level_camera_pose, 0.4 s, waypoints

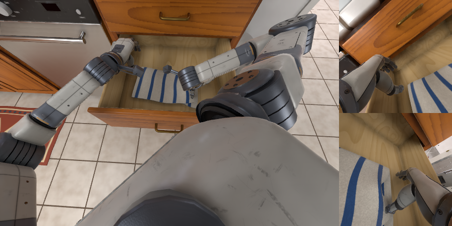R 138 491 332, 17 99 0, 54 -9 83, 96, tips 15 -10 123, 21 106 124, 4 106 126, -13 106 122, -28 104 102. L -140 390 412, 12 87 47, -14 48 -86, 55, tips 15 -12 124, 21 -82 126, 4 -81 125, -12 -82 121, -28 -84 109. Camera 1051, 0 93 38, 100 0 0
R534623333517599500554491583096t500500500i500500500m500500500r500500500l500500500 L465598353512587547486548414055t500500500i500500500m500500500r500500500l500500500

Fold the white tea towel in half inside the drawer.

R535622333518598500554490583096t502503501m500499500 L465596353t500499500l500500499
